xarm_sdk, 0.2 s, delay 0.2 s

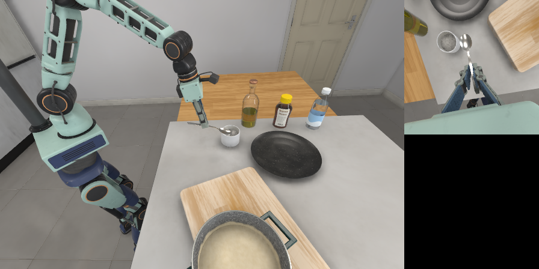R 388 -416 1096, 16 -14 -98, -68 -74 0, 8. Camera 8 -841 1511, 50 58 -64, 72 -69 -6
arm.set_servo_cartesian([387.5, -416.0, 1096.4, -179.9, -12.3, -42.7])
arm.set_gripper_position(50)

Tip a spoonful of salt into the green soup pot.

arm.set_servo_cartesian([392.0, -411.4, 1097.1, -179.7, -12.0, -42.9])
arm.set_gripper_position(0)
